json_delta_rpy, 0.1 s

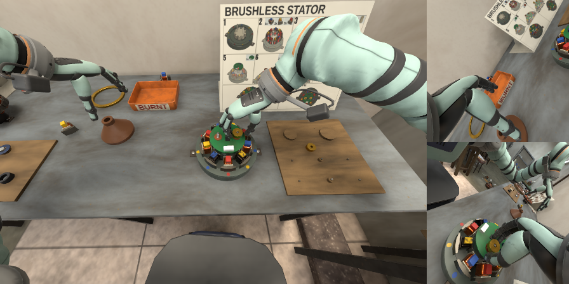R 429 -40 947, -1 -1 -100, -8 100 -1, 30, tips 13 18 105, 20 60 106, 5 60 105. L 463 267 1004, 0 0 -100, -97 26 0, 81, tips 13 10 103, 18 -89 104, 3 -90 105. Base. Head 3 41. Camera 216 5 1230, 54 4 -84, 6 -100 -2

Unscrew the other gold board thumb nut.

{"right": {"position": {"x": -0.6, "y": 0.0, "z": -0.4}, "rotation": {"roll": -0.3, "pitch": -0.4, "yaw": -11.0}, "grip": 0.38}}
